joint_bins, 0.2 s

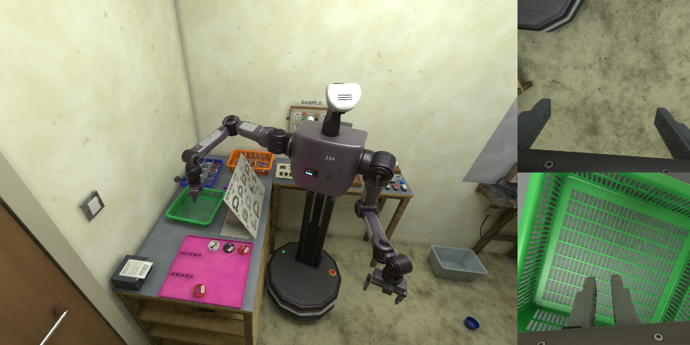R joints 92 106 -107 94 -72 -10 -48, 280 -622 910, 1 -14 -99, -81 -58 7, 15. L joints -17 0 20 119 25 -105 -43, 324 368 841, 0 0 -100, 0 100 0, 110. Torso joints 777. Base. Camera 991 143 1818, -72 -37 -59, -46 89 0

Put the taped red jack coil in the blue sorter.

125 100 130 124 128 136 117 35 128 128 128 128 128 128 128 255 128 128 128 128
